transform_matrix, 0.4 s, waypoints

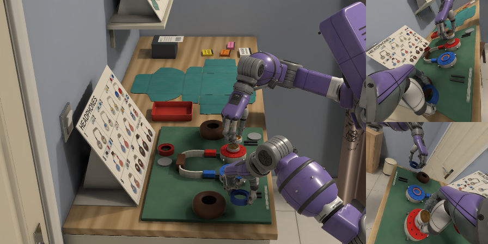R 510 -59 91, 2 4 -100, 51 86 4, 33, tips 15 22 124, 24 70 125, 6 70 125, -10 42 56. L 499 239 82, 3 -3 -100, -75 66 -4, 47, tips 15 -15 124, 24 -76 125, 6 -77 125, -10 -43 56. Base. Camera 537 1467 988, 8 -87 -48, -100 -8 -3
right matrix: -0.859 0.512 0.018 0.510 0.512 0.858 0.042 -0.059 0.006 0.045 -0.999 0.091; gripper: 0.033; thumb: 0.015 0.022 0.124; index: 0.024 0.070 0.125; middle: 0.006 0.070 0.125; ring: -0.010 0.042 0.056
left matrix: -0.665 -0.746 0.033 0.499 -0.747 0.665 -0.027 0.239 -0.002 -0.043 -0.999 0.082; gripper: 0.047; thumb: 0.015 -0.015 0.124; index: 0.024 -0.076 0.125; middle: 0.006 -0.077 0.125; ring: -0.010 -0.043 0.056
base: 0.000 0.000 0.000

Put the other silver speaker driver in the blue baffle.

right matrix: -0.798 0.602 0.026 0.513 0.603 0.797 0.038 0.003 0.002 0.047 -0.999 0.091; gripper: 0.019; thumb: 0.016 0.035 0.121; index: 0.023 0.063 0.124; middle: 0.006 0.064 0.124; ring: -0.010 0.042 0.057
left matrix: -0.463 -0.885 0.042 0.500 -0.886 0.463 -0.020 0.242 -0.002 -0.046 -0.999 0.086; gripper: 0.032; thumb: 0.016 -0.030 0.122; index: 0.023 -0.069 0.124; middle: 0.006 -0.069 0.123; ring: -0.010 -0.042 0.056
